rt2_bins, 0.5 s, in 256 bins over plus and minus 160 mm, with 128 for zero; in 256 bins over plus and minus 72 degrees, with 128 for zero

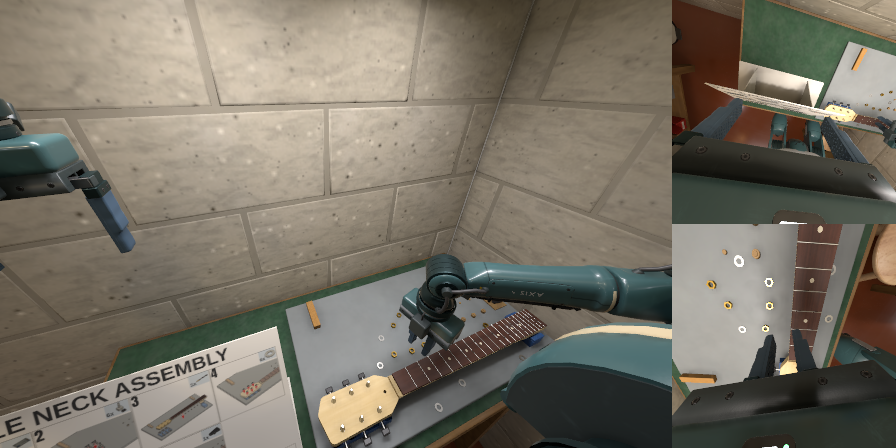R 306 -315 115, 0 2 -100, -96 -27 -1, 24. L 414 184 448, 0 0 -100, 0 -100 0, 110. Base. Head -22 32. Camera 112 -34 610, 79 -32 -53, -37 -93 0

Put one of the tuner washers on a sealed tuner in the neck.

0 150 178 91 128 127 149 199 128 128 128 128 128 128 0 128 128 128 128 128
